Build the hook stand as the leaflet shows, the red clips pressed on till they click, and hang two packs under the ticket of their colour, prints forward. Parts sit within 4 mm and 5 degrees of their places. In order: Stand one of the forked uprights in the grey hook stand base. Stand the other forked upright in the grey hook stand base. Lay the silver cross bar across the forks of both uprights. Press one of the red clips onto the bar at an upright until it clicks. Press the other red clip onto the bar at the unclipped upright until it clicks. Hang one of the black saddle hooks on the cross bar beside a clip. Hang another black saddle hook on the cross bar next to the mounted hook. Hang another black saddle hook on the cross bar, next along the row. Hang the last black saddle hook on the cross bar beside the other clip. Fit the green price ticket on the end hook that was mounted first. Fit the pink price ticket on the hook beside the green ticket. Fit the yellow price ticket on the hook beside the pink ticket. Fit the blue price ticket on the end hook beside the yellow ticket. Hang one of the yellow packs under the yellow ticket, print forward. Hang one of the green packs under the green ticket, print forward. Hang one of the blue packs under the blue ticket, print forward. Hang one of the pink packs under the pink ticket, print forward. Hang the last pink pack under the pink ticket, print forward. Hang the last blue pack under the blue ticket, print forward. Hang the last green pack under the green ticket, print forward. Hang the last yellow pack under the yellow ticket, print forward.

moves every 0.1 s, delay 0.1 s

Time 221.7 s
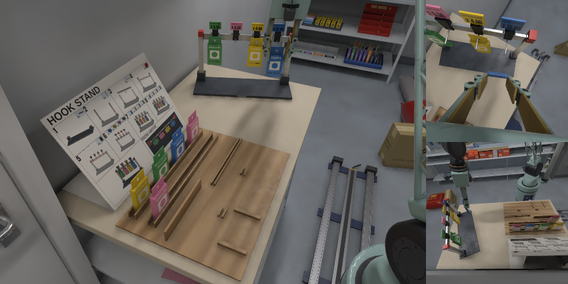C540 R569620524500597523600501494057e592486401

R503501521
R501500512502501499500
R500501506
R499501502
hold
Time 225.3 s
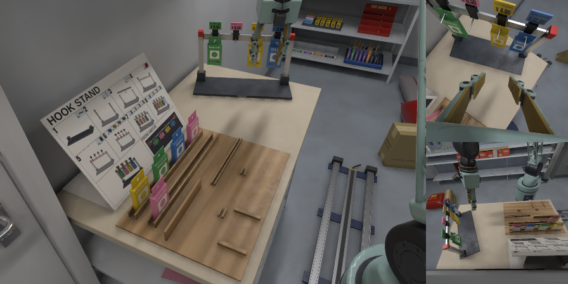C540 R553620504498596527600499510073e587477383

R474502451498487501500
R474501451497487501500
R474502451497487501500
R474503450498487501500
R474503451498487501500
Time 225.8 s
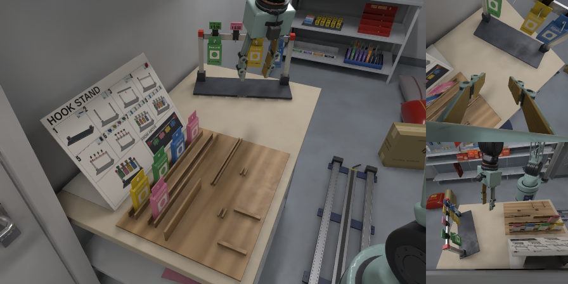C540 R537621475491596526594499535073e587471366

R474503450497487501500
R474504451497487501500
R474504451498487501500
R473504451498487501500
R473503451498487501500
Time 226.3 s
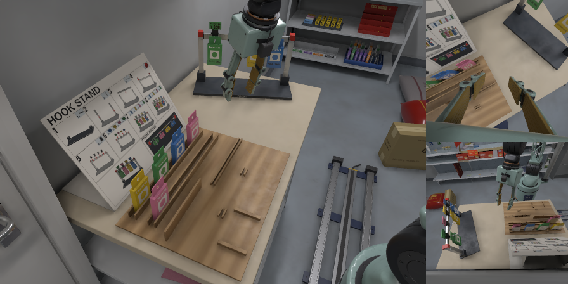C540 R524623451487596524584498554073e587468352

R473503452497487501500
R472504451497487501500
R472504451497487501500
R472504451497486501500
R473504452497486501500
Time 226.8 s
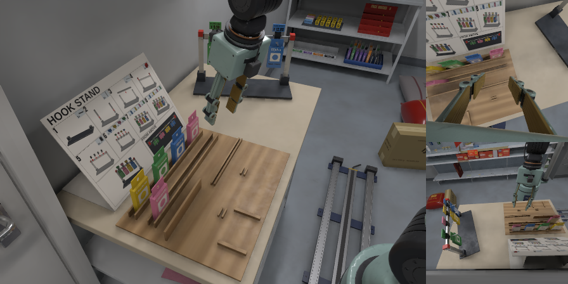C540 R508625422482596519568498573073e587466342

R473504451497487501500
R472504450498487502500
R472505450498487502500
R473504451497488501500
R472505451497489501500
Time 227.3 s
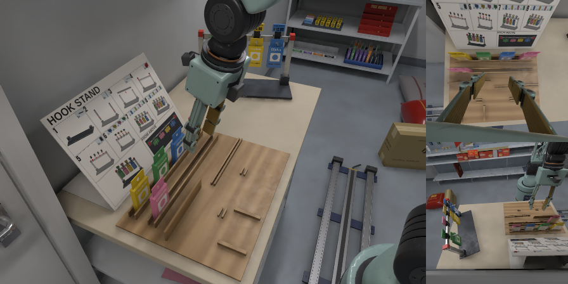C540 R495627399479596516552497586073e585466336

R473506451497491501500
R474506452497494501500
R478505461
R483505471496498502500
R490506482
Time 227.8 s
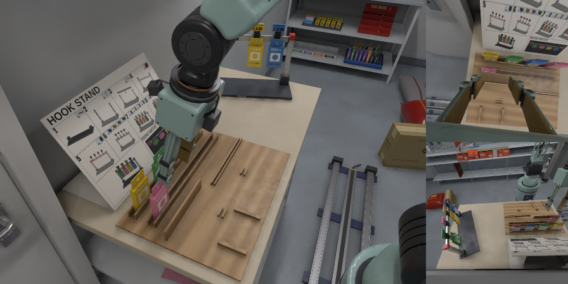C540 R482630374477597513543498590073e580466332

R495507491497499501500
R497506497
R498504499
hold
R500501500
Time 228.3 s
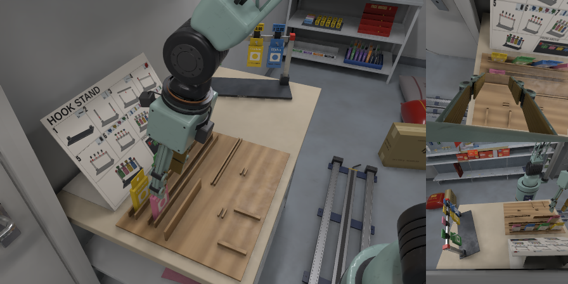C540 R480632372477597511542500591073e577467332

hold
hold
hold
R499504500
R497509501
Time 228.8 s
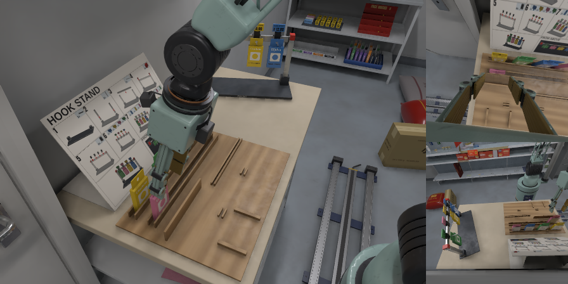C540 R480634372477597510542500591073e577467333

R496515502
R496519502
R495522502
R495522502
R496517501
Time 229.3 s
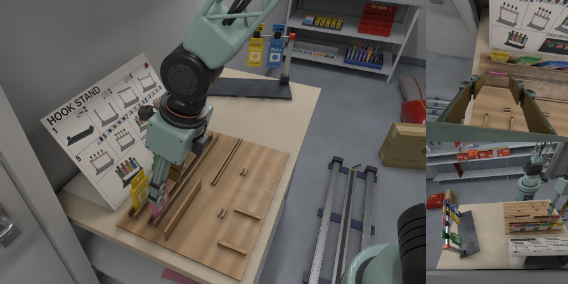C540 R477644373477597510542500591073e566470337

R498511501
R499505501
hold
hold
R500500500500500500478
hold
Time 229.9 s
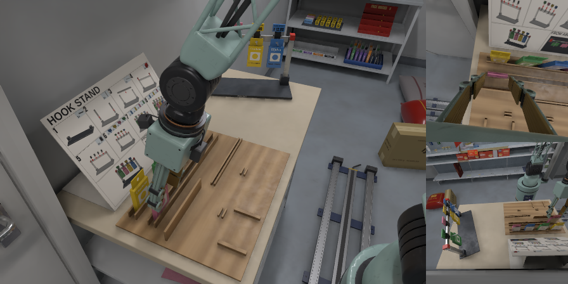C540 R477646373477597510542500591073e563471338

hold
hold
hold
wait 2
R500500500500500500490
hold
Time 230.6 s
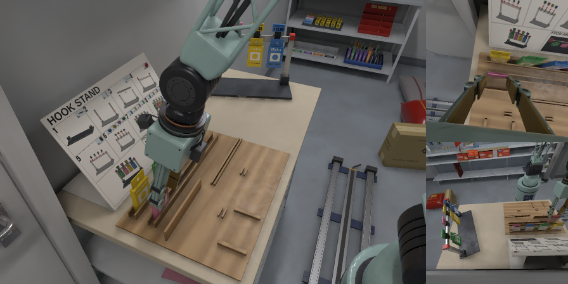C540 R477646373477597510542500591058e563471338

hold
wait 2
R500493500
R500486500
R500479500
R500478502
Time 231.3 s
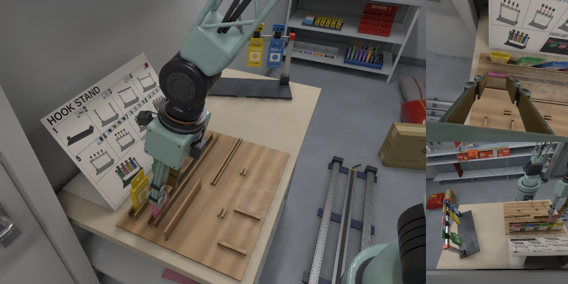C540 R477642373477597510542500591057e568469336

R504482509
R508489520
R513493534
R518493543501500500500
R520494549502502500500
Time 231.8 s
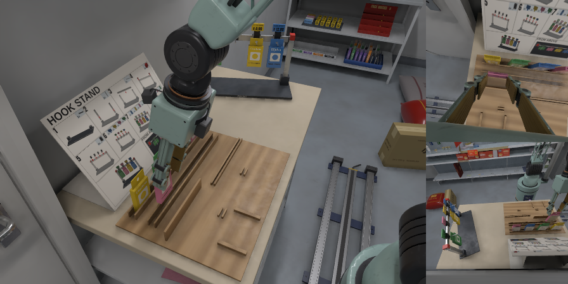C540 R482634386476597509541502591057e575468339

R520494550502504499500
R521494551502507498500
R521495550502510498500
R521495551503513499500
R521495551503515498500
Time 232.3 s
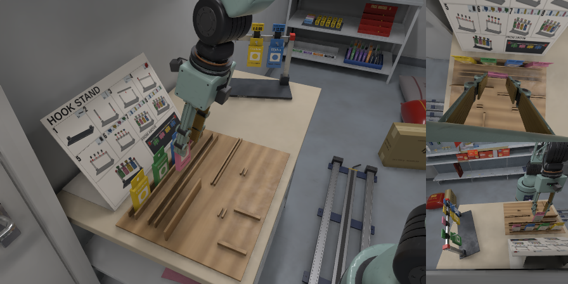C540 R493631413477597511553503585057e578468347

R521495551503516498500
R520495552502516498500
R520495551502516498500
R519495551502516498500
R518495552503517499500
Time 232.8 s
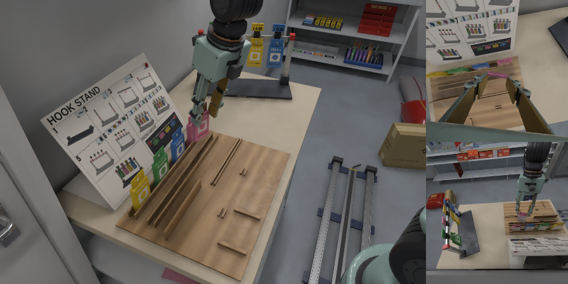C540 R504628440482597516574503567057e578470357

R517496553503517499500
R515496553503516498500
R514496553502516498500
R514497553502516499500
R514496553503516499500
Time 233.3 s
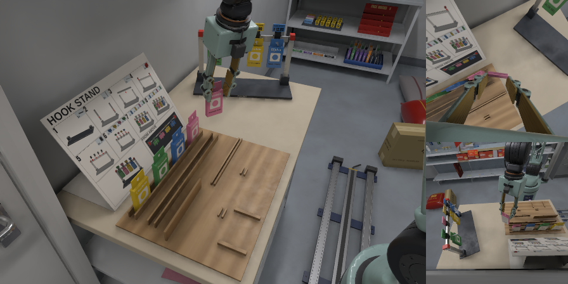C540 R512626465488597520589502545057e576475370

R513496553503516499500
R513496553502516499500
R514496554502516499500
R513496554503515499500
R513496554503515499500
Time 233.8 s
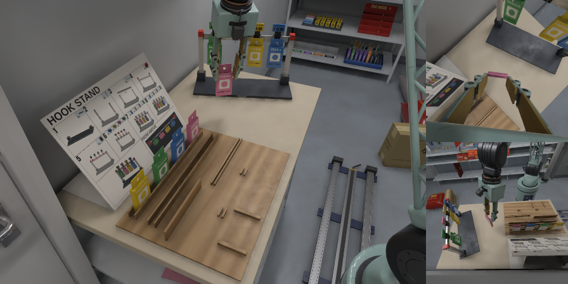C540 R519623493495597523598501518057e573482387

R512496553503515499500
R513495553503513499500
R512496553503511499500
R510497548502507499500
R507498541502504499500
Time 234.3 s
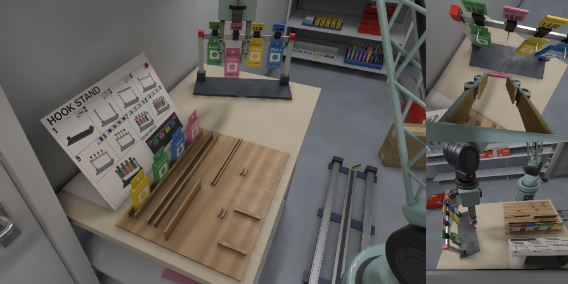C540 R527620523501597523600500494057e571492405

R505499530
R502501521503501500500
R500501511
R500501506
hold
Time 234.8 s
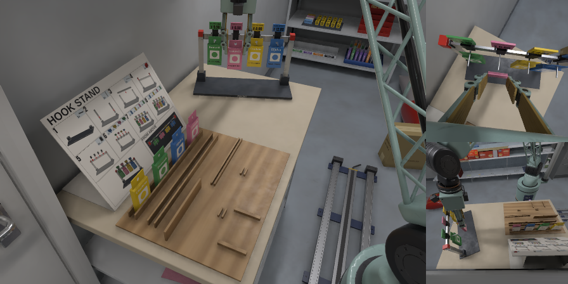C540 R528620533502597525600500492057e571497411

hold
hold
hold
hold
R500500506
R500501513
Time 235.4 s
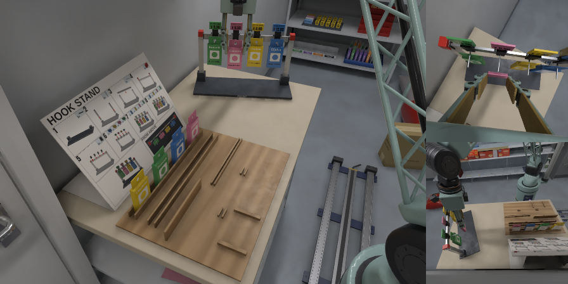C540 R528620534502597525600500492057e570497411

R500502519
R501502521
R502503519
R501504514
hold
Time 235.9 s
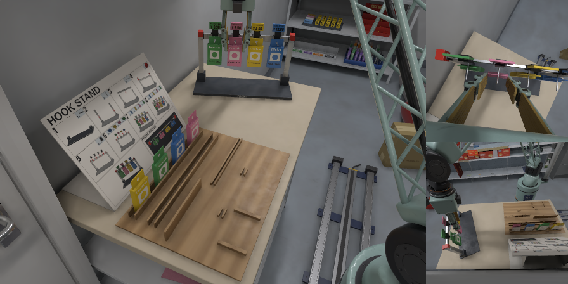C540 R529622543502597524600500492057e570503419

R500500501
hold
R500500500
R500500500500500500514
R500500500500500500509
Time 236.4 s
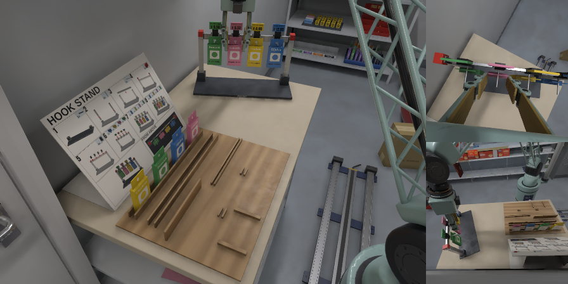C540 R529622544502597525600500492057e570503419

hold
hold
hold
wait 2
R499496495
R499492487
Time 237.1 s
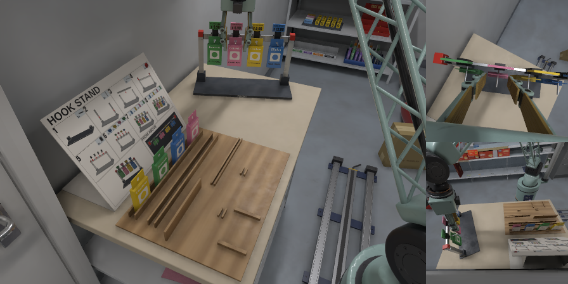C540 R529622544502597525600500492066e570502418

R497485474500498500500
R494483463500496500507
R489486453500490500500
R486493449499484500500
R483500447498479499500
